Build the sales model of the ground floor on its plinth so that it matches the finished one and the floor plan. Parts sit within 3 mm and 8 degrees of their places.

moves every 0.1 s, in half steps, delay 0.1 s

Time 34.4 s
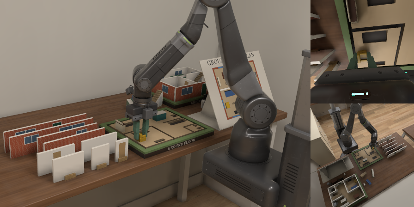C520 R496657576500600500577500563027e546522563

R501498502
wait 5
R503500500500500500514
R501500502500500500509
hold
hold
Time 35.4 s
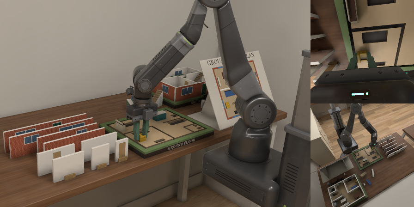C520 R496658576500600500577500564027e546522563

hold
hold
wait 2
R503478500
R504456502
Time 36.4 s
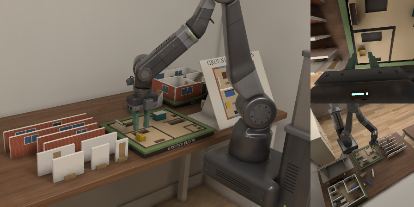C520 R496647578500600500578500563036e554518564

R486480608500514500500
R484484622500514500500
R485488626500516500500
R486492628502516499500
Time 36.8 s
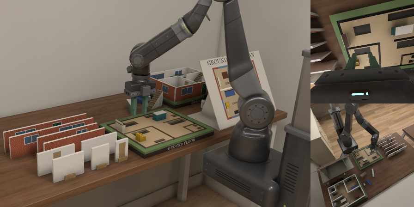C520 R493642599500600500583500555036e554518573

R485496626502516499500
R485502626503516500500
R488510624503516500500
R488516621500516500500
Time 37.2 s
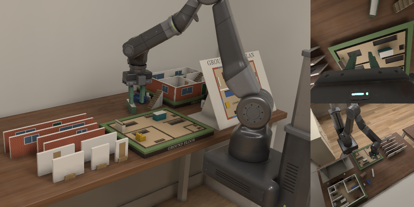C520 R489641626500600500589500545036e547523586

R486522621500516500500
R483526618503516500500
R484526605503514500500
R487522585501510502500
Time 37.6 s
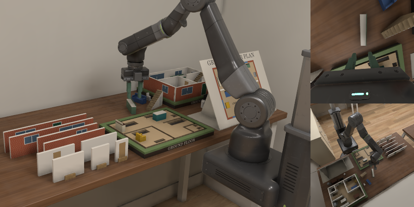C520 R486646653500600500594500534036e539532601

R492518557501506502500
R495514531502504499500
R498508511
R500502503
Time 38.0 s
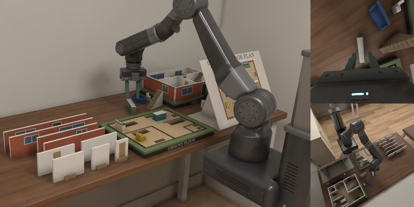C520 R484650666501600500596499529036e535539609

R502498499501500502500
R502498499
hold
R502502499
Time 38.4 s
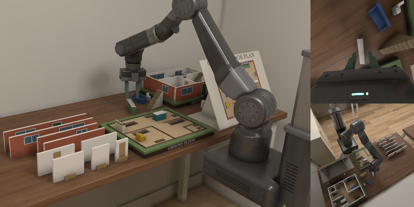C520 R484650667500600500596500528036e535539609

R500514497
R501528494
R500540493
R498542494
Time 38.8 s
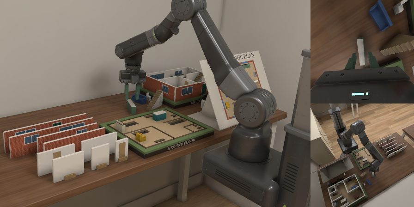C520 R484654666500600500596499528036e534540610

R498536494
R499522496
R500508497
hold
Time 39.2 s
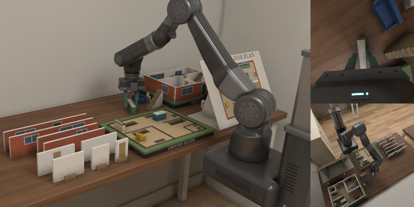C520 R483661665500600500596499528036e531544611

hold
R502500499500500500478
hold
hold
hold
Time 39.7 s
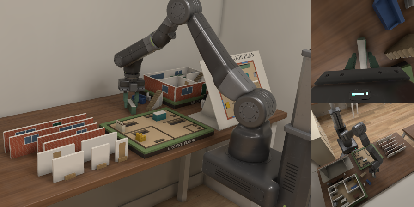C520 R483662665501600500596499528035e530544611

hold
hold
hold
R503498500500500500490
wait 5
R502482496500496500500
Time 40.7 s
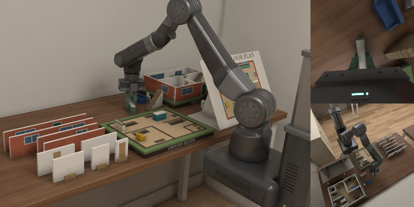C520 R483662665501600500596499528021e530544611

R507464493500488500500
R517460483500468500500
R527466473500446500500
R539472462500424500500
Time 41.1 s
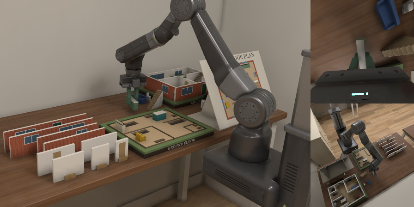C520 R485656663501600501590499544021e533540609

R547476456500408500500
R548480453500400500500
R545482453499400498500
R545484453499400498500
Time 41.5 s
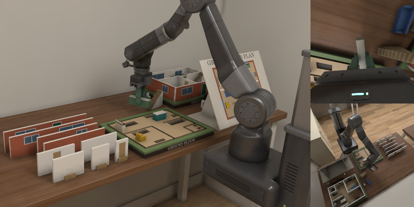C520 R494651653500600501542499591021e541532603

R544488451500400500500
R545492453500400500500
R544498459500406500500
R537506466499422498500
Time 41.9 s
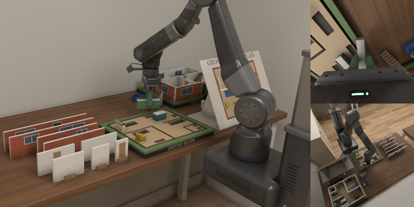C520 R504649643500600501470499595021e548525596

R530512473499442498500
R518514484500466500500
R508514494500484500500
R503512498
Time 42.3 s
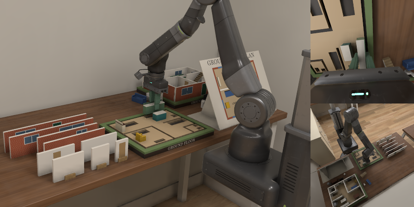C520 R509652639500600500437500578021e550524594

R502508499
R502502499501500502500
hold
hold
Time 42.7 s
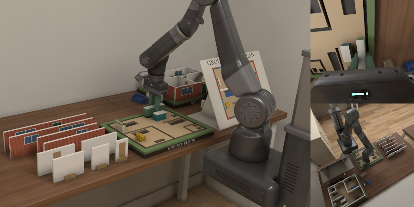C520 R509654639500600500436500577021e549524595

hold
R503498500
R506500501500498500500
R506502501
R504506499
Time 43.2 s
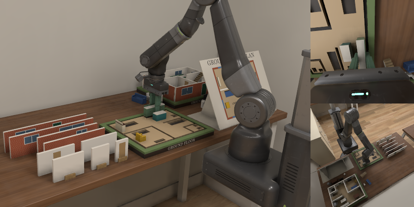C520 R510654639500600500436500577021e549524595

R504508499
R502510499
R502510499
R502508499
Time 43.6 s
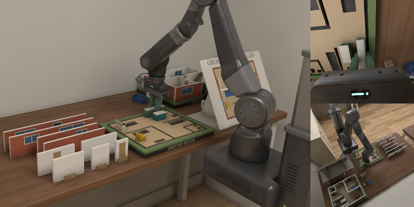C520 R510656639500600500436500577021e548525595

R502506499
hold
R502500499
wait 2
R502500499500500500515
R502498499500500500508
hold
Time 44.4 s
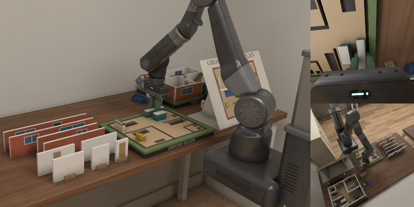C520 R510657639500600500436500577021e547526596

hold
hold
hold
hold
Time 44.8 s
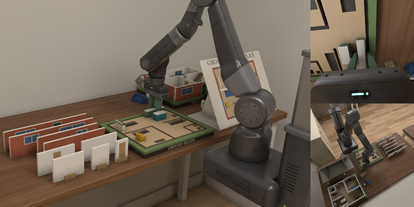C520 R510657639500600500436500577029e547526596

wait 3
R503480500
R503460500
R502440503
R500434510500498500517
R501444529500494500500
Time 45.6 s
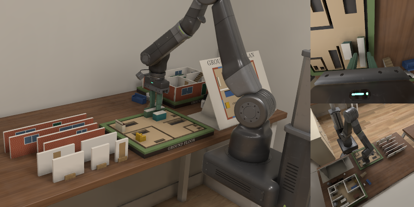C520 R510650640500600500436500577029e552523593

R502462548500490500500
R502478572500486500500
R502486592500480500500
R504494605500478500500
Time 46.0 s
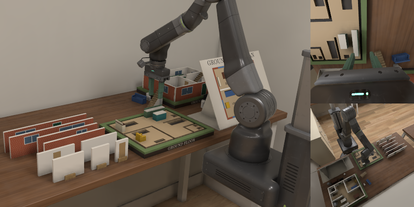C520 R510641649500600500430500572046e555522596

R507498606502480499500
R506504591502482499500
R505506573500486500500
R506506550501490502500
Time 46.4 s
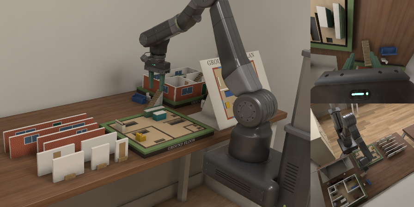C520 R511641671500600500420500560046e552528608

R505506528503494500500
R503504510
hold
R502498499500500500500
